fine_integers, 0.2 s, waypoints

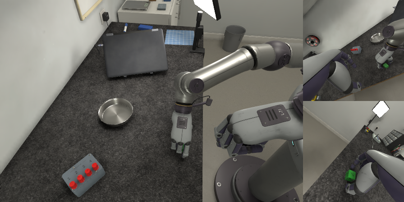R 523 252 20, 0 3 -100, -18 98 3, 26, tips 16 18 137, 25 84 138, 5 36 98, -11 31 89. L 399 361 292, 0 0 -100, -95 -31 0, 24, tips 17 -19 137, 25 -83 138, 6 -36 99, -11 -30 88. Camera 492 614 667, 26 -62 -74, -93 -36 -2
52322,25245,1997,2900,-31264,-430,2617,1632,1764,13684,2548,8438,13821,550,3625,9843,-1089,3082,8851,39875,36111,29203,25440,-18428,4,2418,1663,-1881,13702,2535,-8298,13818,550,-3601,9887,-1084,-3018,8824

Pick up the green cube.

52277,25272,2076,2708,-31302,-397,214,1636,3456,13694,2391,6636,13830,550,3693,9843,-1088,3050,8879,39882,36101,29214,25438,-18432,10,2358,1666,-1890,13705,2535,-8260,13847,550,-3581,9892,-1099,-3091,8810
